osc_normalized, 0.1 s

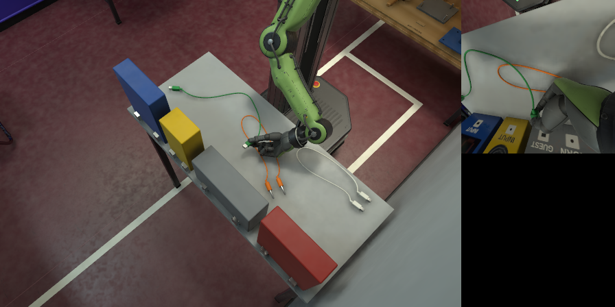R 162 -581 58, -70 -71 -2, 2 1 -100, 3, tips 15 33 124, 16 57 125, 6 45 63, -10 43 56. Camera 511 -955 1029, -34 27 -90, 68 74 -3

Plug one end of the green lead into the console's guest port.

[-0.001, -0.004, -0.003, 0.000, 0.000, 0.000, 1.00, 0.000, -0.012, 0.006, 0.000, 0.012, 0.006, 0.000, 0.000, 0.000, 0.000, 0.000, 0.000]
